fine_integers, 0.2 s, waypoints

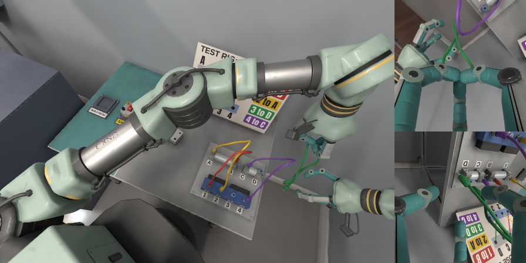R 578 -251 188, 0 51 -86, 1 86 51, 65, tips 0 -41 147, 35 20 146, -34 20 146. L 586 -144 369, 12 -32 -94, -1 95 -32, 2, tips 0 8 134, 9 -3 135, -8 -5 134. Base. Camera 223 -6 765, 41 25 -88, 65 -76 9
57833,-25110,18835,97,30277,8376,6494,0,-4101,14696,3488,2043,14633,-3437,2040,14607,58590,-14419,36895,-489,29875,-4945,169,0,789,13350,861,-296,13537,-784,-545,13449,0,0,0

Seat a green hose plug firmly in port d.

57845,-25097,18830,98,30279,8371,6482,0,-4100,14701,3473,1981,14643,-3462,2064,14613,58566,-14399,36891,-914,29934,-5000,0,0,77,12844,-383,213,12622,207,182,12681,-8,0,-1
